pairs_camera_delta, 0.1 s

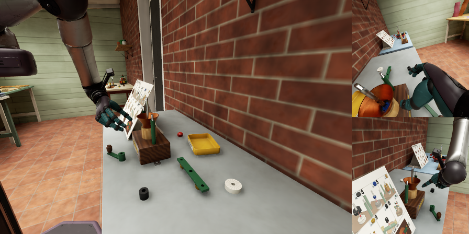R -186 19 583, 76 63 18, -3 30 -95, 75, tips 15 2 124, 24 92 126, 7 92 125, -10 40 66, -22 39 59. Base. Camera 348, -2 -95 -31

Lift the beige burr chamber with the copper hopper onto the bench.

position x=+20 y=-5 z=+32 rotation rx=+0.8 ry=-20.3 rz=-12.1 grip=+1 thumb thumb_x=+0 thumb_y=+0 thumb_z=+0 index index_x=+0 index_y=+0 index_z=+0 middle middle_x=+0 middle_y=+0 middle_z=+0 little little_x=+0 little_y=+0 little_z=+0 | base forward=+0 left=+0 turn_left=+0.0
